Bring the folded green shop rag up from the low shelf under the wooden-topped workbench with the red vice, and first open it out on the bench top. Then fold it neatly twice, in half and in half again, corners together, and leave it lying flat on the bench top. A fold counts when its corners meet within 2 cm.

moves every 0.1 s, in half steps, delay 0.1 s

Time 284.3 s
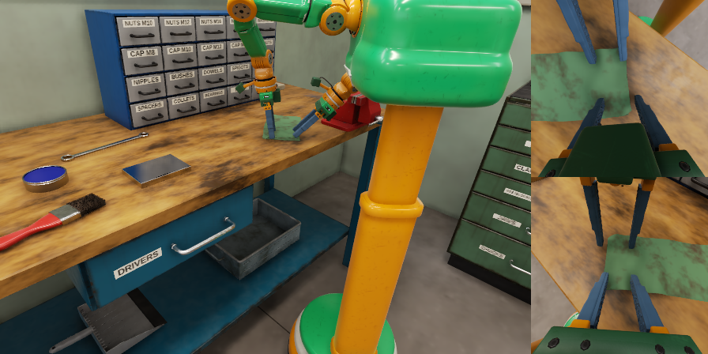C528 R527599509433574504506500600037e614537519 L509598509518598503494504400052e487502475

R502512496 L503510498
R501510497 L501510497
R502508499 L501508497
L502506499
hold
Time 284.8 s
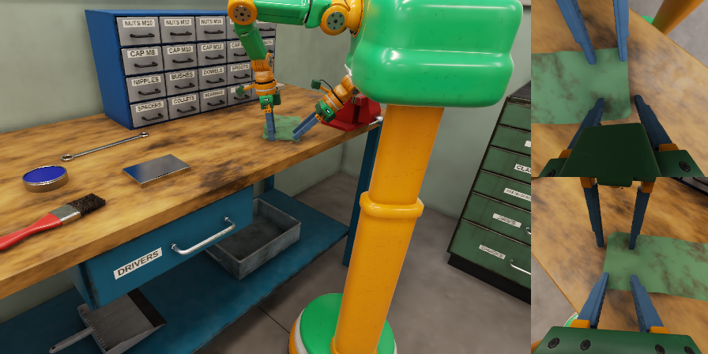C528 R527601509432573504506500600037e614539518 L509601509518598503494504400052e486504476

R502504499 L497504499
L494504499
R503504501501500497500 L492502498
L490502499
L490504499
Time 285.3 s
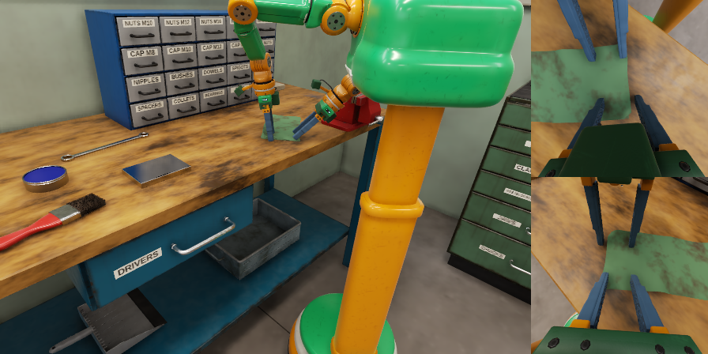C528 R528601509433574504506501600037e614539518 L508601509518598503494504400052e486503476

L493502500
L494502499
R502502499
hold
hold
hold
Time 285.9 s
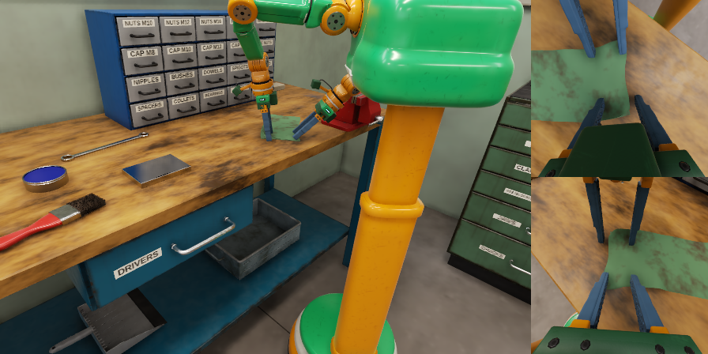C528 R527601509433574504506500600037e614538518 L506601509518598503494504400052e486503476

R503504501 L499504498501500502497
R503504501499500498500 L500504500
R502506499497500499500 L498504501503498501494
R502506499497500499500 L499504503
L499504503
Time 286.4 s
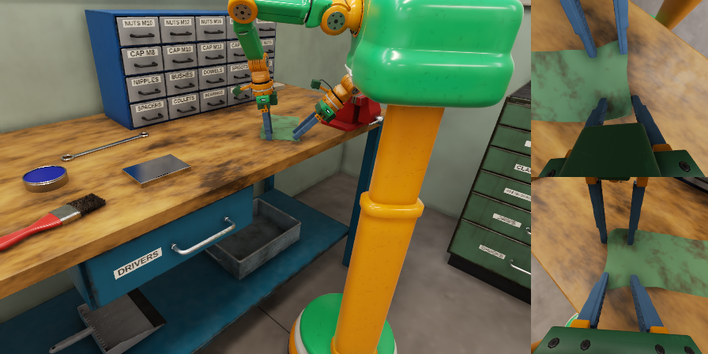C528 R527601509432574503506502600037e614538518 L506601509518598505494506400043e486503476

L501504504
L501504504503500501500
R503504501
hold
hold
hold
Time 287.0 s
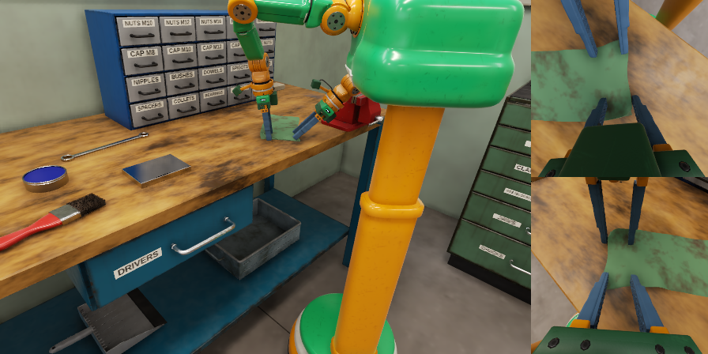C528 R527601508433574502506502600037e614538518 L506601509518598505494506400043e486503476

R502504503499500498494 L499504506500500500492
R502506503 L500504507
R502506506499500498495 L501504509503500501490
R503506508 L500504507
R503506508502500499494 L500504507500500500494
R503506508 L501504509500500500500
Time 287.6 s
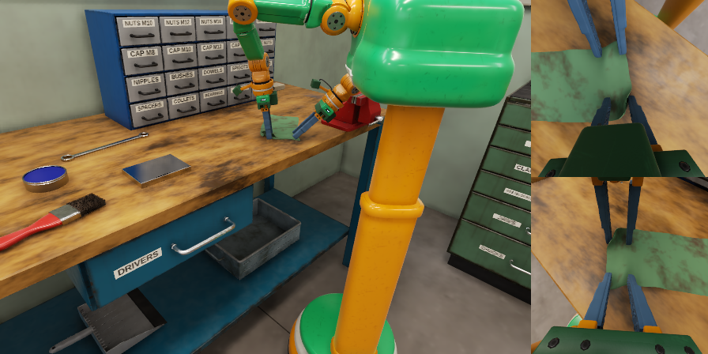C528 R527601509433574501506503600027e614538519 L506601510518598506494507400030e486503476

R503506508 L500504507503500501500
R503506508 L500504507
hold
R503506505 L501504504
hold
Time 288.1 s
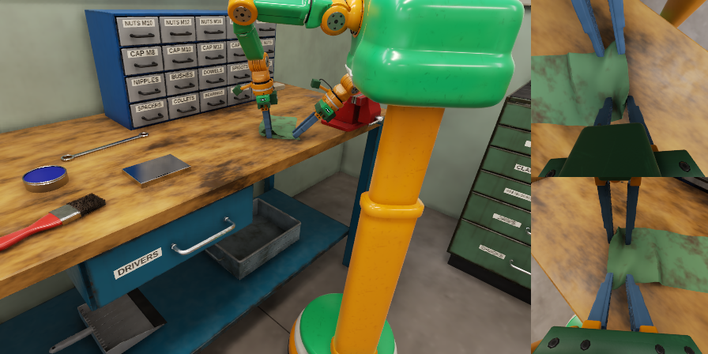C528 R527601510432574502506503600021e614537519 L506600512518598507494508400024e486504476

hold
R502506503499502498492 L501504502500500500491
R503506505 L501504504500500500490
R504506507496500498495 L502504506500500500491
R504506509 L501504509
R504506509 L501506509501500502495
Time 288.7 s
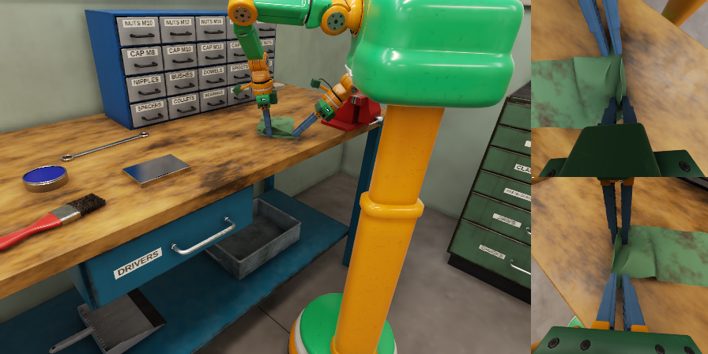C528 R527601511432574500506505600009e614537519 L506600513518598507494508401009e486504476

R504506509 L501504509
R504506509499502498495 L501504509500500500500
R504506509 L501504509
R503506508
L501504504500500500490
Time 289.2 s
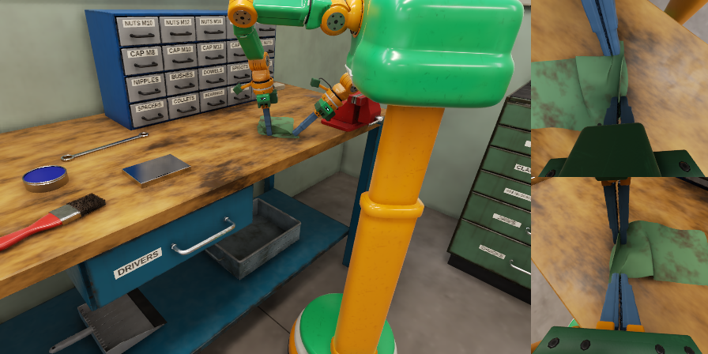C528 R528601512432574500506506600002e614536520 L507600515518598507494509401003e486505477

hold
hold
hold
R502500503502500499500 L501500502
R502492503503500498500 L499492503499502498500
R504478502503502498500 L499478503496504498500
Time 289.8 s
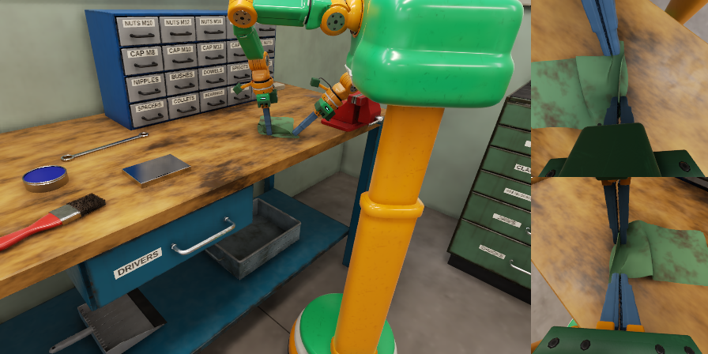C528 R528601513433574501506505600002e614536520 L506600515518598507494509401003e486505477

R504464499504504499500 L498464501496504498500
R504458499506506501500 L498456501496502498500
R504456499506506501500 L498456501495502496500
R504464502506504501500 L498466501495502496500
R503478501 L498476501496502498500
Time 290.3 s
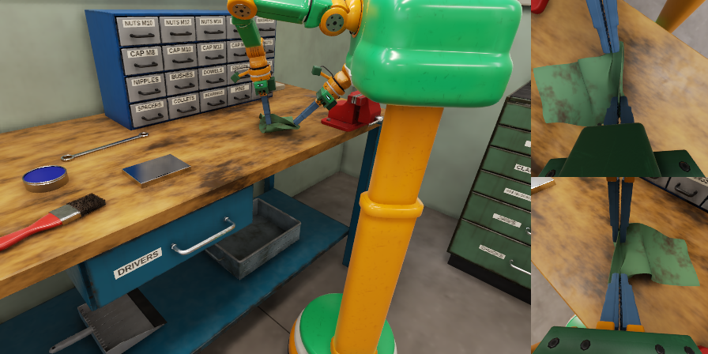C528 R528591514433574507510501599002e616533522 L506590516522598503491505401003e487501475

R503490501 L498488501
hold
hold
hold
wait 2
R505488497502502499500 L500486500498500501500
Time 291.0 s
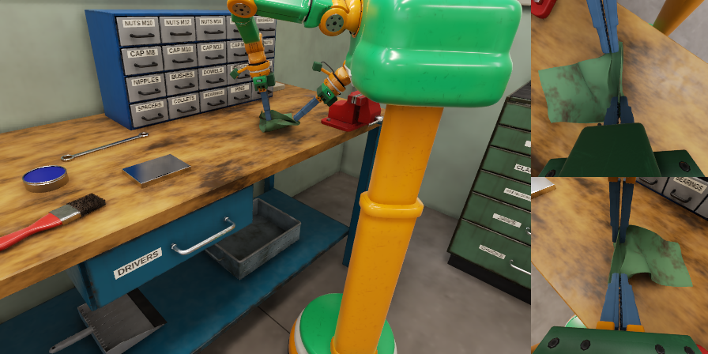C528 R527589514432573507511500599002e616532523 L506588516523597502490504401003e487500475

R506470498 L501470502497502499500
R506448498500504500500e500470514 L503450505496504498500
R506430498498504501500e499460517 L505434508496504498500
R507416500499504503500e501456516 L507422510495504496500
R509412499501506502500e500452514 L507418510495504496500
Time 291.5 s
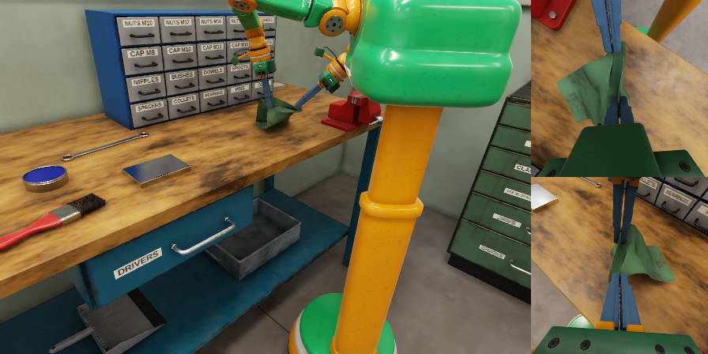C528 R528576515432573510514500599002e616527525 L506576518524597499488502401003e487497473

R507410496e496450512 L505416508497504495500
R504410495501504502500e494450509 L503416505497504495500
R504408492e492448505 L504414502498504497500
R506410491498502501500e492450503 L503416501498504497500
R506414491498502501500e493450500 L504418499e499502506
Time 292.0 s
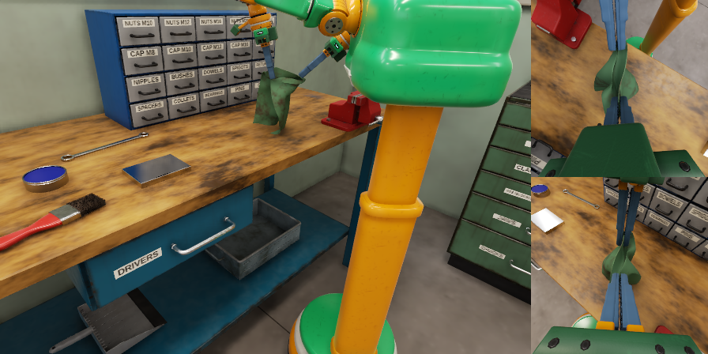C528 R529551515432572513518499598002e616514528 L508553520528596495484500401003e488494472

R504420492499502503500 L504426499499502498500e499502513
R504438492 L502444499499502498500e502492511
R506460494 L502464499e504482507
R504480495500500500500 L500482500e504484502
R504492495 L499494498500500500500
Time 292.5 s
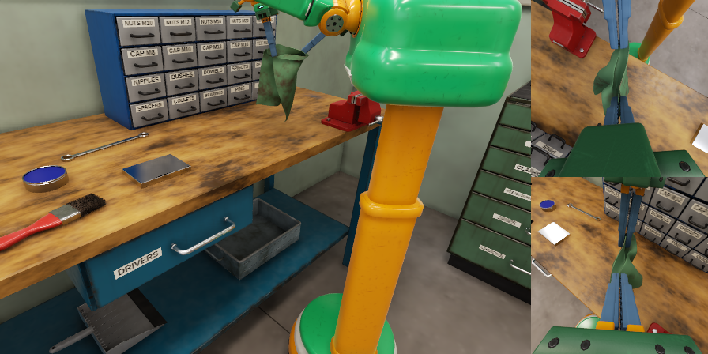C528 R529535514431571514520499598002e615503528 L508538520530595494482500402003e489492474

L499498498
hold
hold
hold
hold
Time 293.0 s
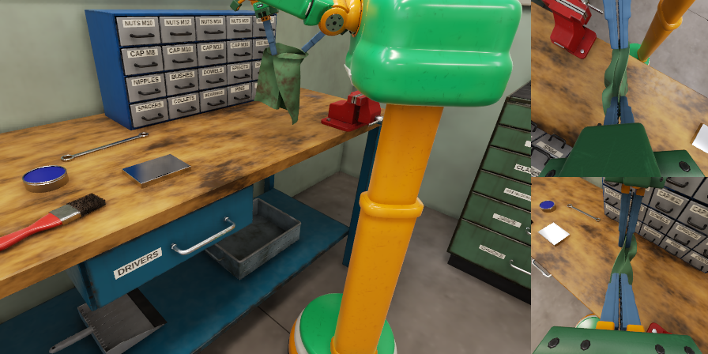C528 R529535514431571515520499598002e615503528 L508537520531595494482499402003e489491474

hold
hold
hold
hold
hold
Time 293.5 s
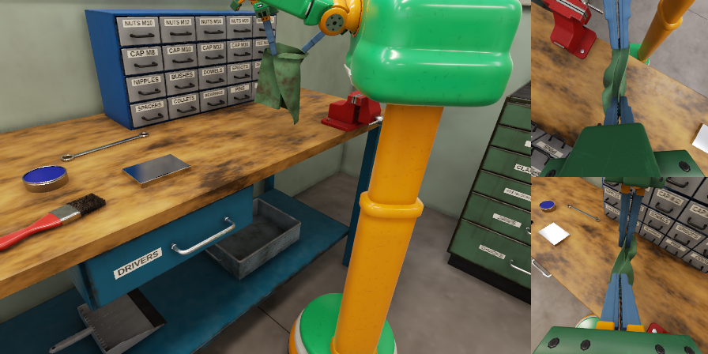C528 R529535514431571515520499598002e615503528 L508537520531595494482499402003e489491474

hold
hold
hold
hold
hold
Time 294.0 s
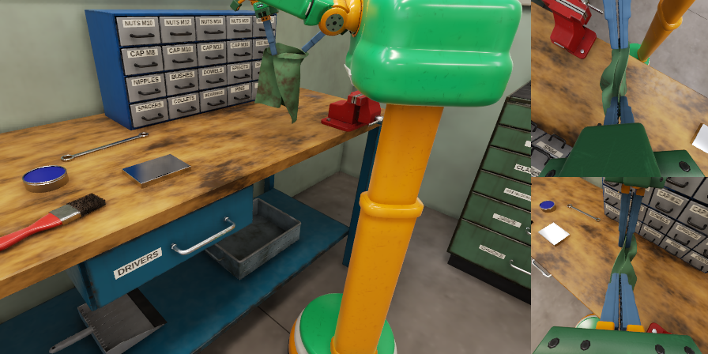C528 R529535514431571515520499598002e615503528 L508537520531595494482499402003e489491474

hold
hold
hold
hold
hold
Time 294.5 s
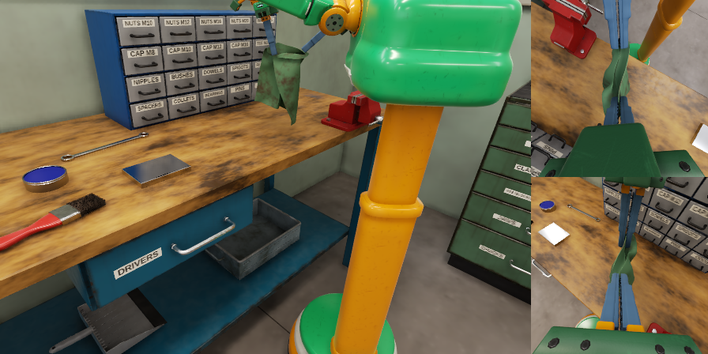C528 R529535514431571515520499598002e615503528 L508537520531595494482499402003e489491474

hold
hold
hold
hold
hold
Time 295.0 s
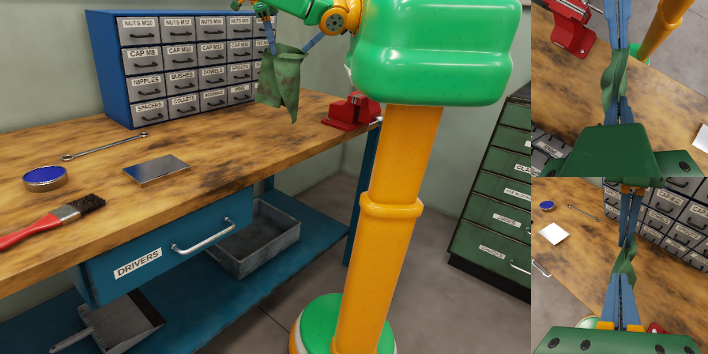C528 R529535514431571515520499598002e615503528 L508537520531595494482499402003e489491474

hold
hold
hold
hold
hold
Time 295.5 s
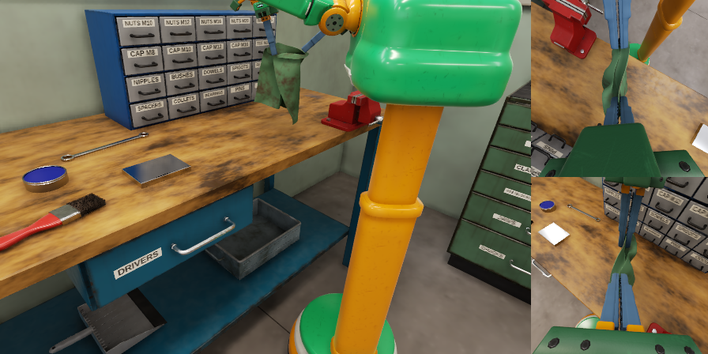C528 R529535514431571515520499598002e615503528 L508537520531595494482499402003e489491474

hold
hold
R504500495494500499500 L501500497498498501500
R503500493489500498500 L499502496496498501500
R502498492482498498500 L500502493492500498500
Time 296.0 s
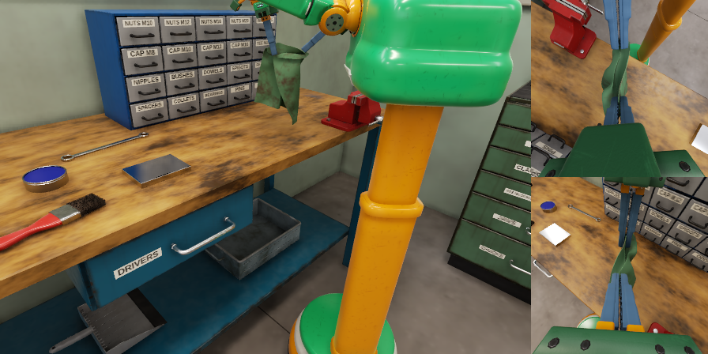C528 R529535514431571513520502598002e615503528 L508537520531595493482499402003e489491474

R501498490474496498500 L500502493491500497500
R501498490470496498500 L502504492489498498500
R502498489470496498500 L501504490486498497500
R501496487467496498500 L501502490486498497500
R500496488467498498500 L501502490486498497500
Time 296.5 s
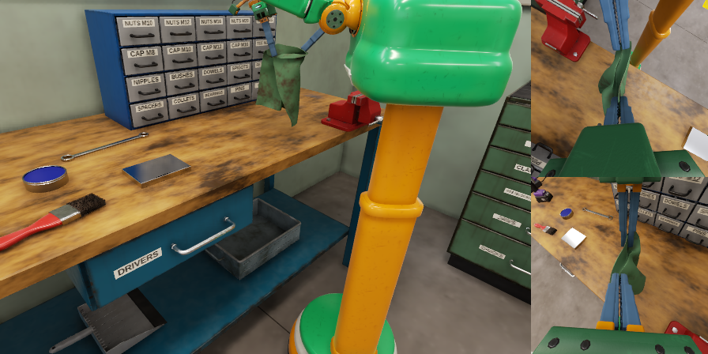C528 R528534513433574494518525595002e615506529 L508538518535592483482489402003e489491477

R500494488467498498500 L501504490488498496500
R500494488467496498500 L502504489488498496500
R500496488470496498500 L502502489486498497500
R501496487473496499500 L501502490487498499500
R501496490477498498500 L502502492492498498500
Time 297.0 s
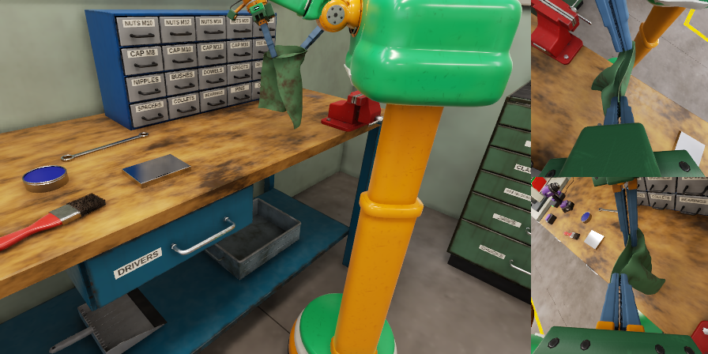C528 R527534511435571471517550585002e614510528 L508539516539588472483477404003e490489481

R503496493486498500500 L501500494494500499500
R503496493493500500500
hold
hold
hold
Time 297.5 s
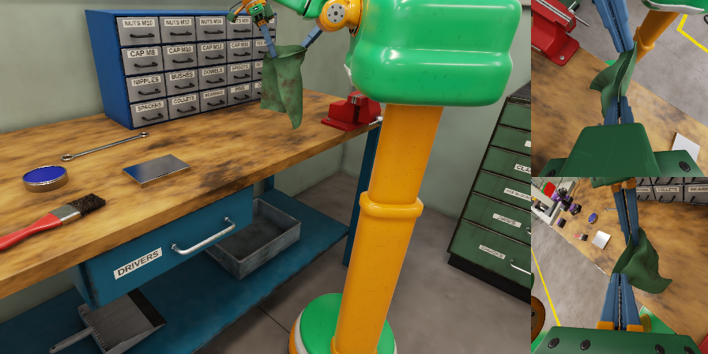C528 R527533510436568465517557580002e613512527 L508539516540586469482474405003e490488483

hold
hold
hold
hold
hold
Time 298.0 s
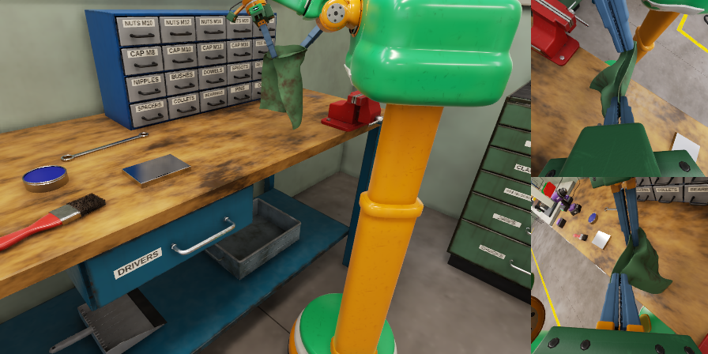C528 R527533510436568465517557580002e613512527 L508539516540586469482474405003e490488483

hold
hold
hold
hold
hold
hold
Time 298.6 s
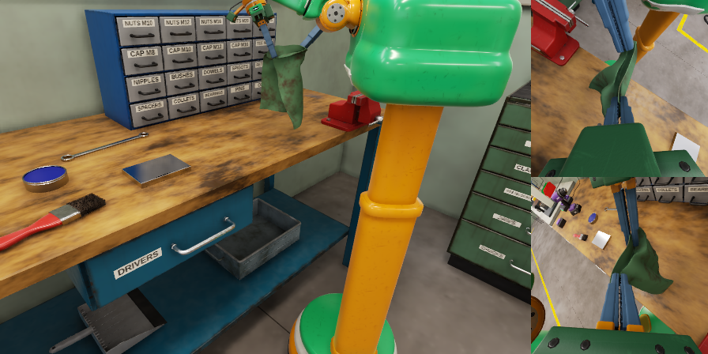C528 R527533510436568465517557580002e613512527 L508539516540586469482474405003e490488483

hold
hold
R504500495 L502502496
R504504488498498501500 L502504489
R503508479 L501506480
R504512466 L502512467e493514471
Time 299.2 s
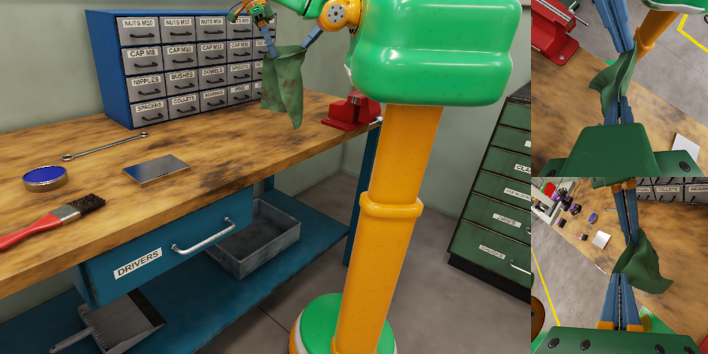C528 R527533509436568465517557580002e613512527 L509540515540586469482474405003e490489482

R506518455 L504516455499500503500e497504459
R506522448 L506520448e501494454
R506524448 L507522445499502503500e506484455
R506528455 L507524452e508486461
R506530465 L506528462
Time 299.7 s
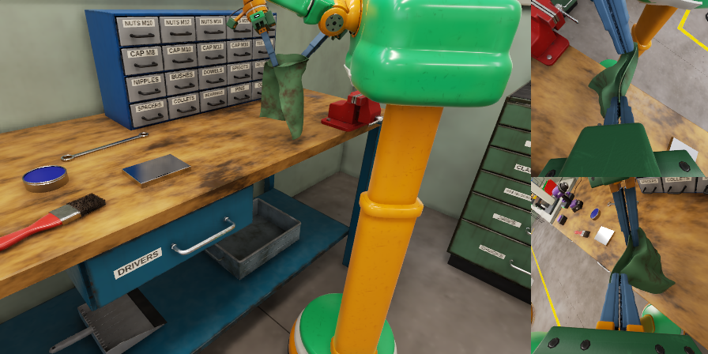C528 R528538499436568465516557580002e614516527 L509544504539587470483475405003e490489472

R506534484 L504532481
R507536500500498500500 L504536499
R508538526 L507538524501500502500
R509536547503500501500 L508536545
R510532563506500501500 L507532562504500502500
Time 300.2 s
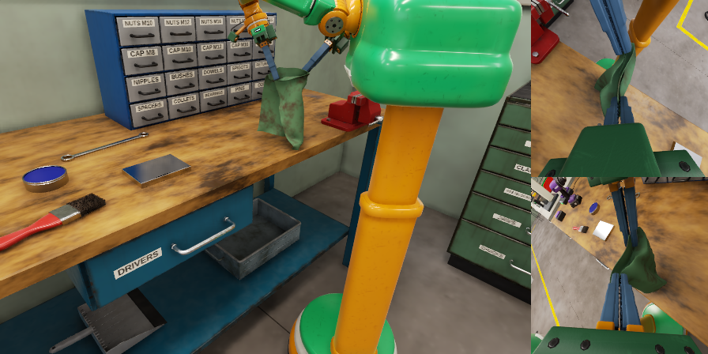C528 R529548496436568464516558580002e616521527 L510553502539587469483474405003e489491471

R508528571507502500500 L509526568505500504500
R508524571510502501500 L507524569507498503500e501614557
R508522571514502500500 L507522569507498503500e517594566
R508520567514500500500 L510520566506500506500e522556567
R507520562514500500500 L509518561506500506500e522528555
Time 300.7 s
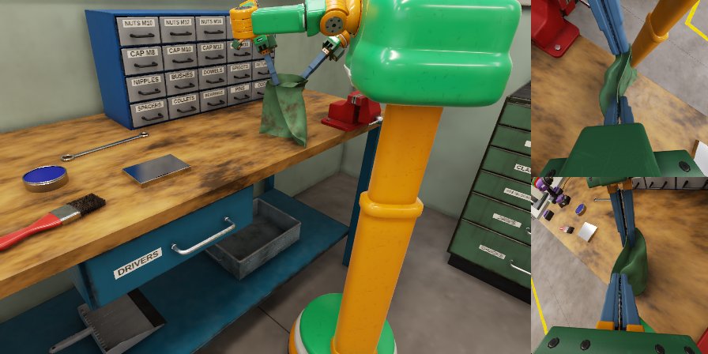C528 R530556515435570470516552584002e619523527 L511560520538588472483476404003e488516486

R506516546511500502500 L505514544507498503500
R505510530508502502500 L504508528
L502504511504500502500
R503500501 L501500502
hold
